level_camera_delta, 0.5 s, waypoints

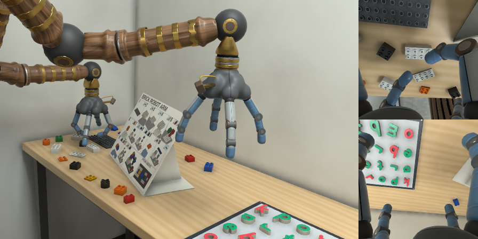R 124 272 891, 0 100 0, -9 0 100, 195, tips 0 -110 179, 109 0 179, 0 109 179, -109 0 179. L -353 475 1472, 1 100 0, 100 -1 2, 40, tips 0 30 163, 146 0 158, 0 -30 163, -145 0 158. Base. Camera 540, 1 25 97, 100 -5 0

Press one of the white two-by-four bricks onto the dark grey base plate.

R500500501t500500500 L501543500499500500501t500500500i500500500m500500500r499500499 B500500500
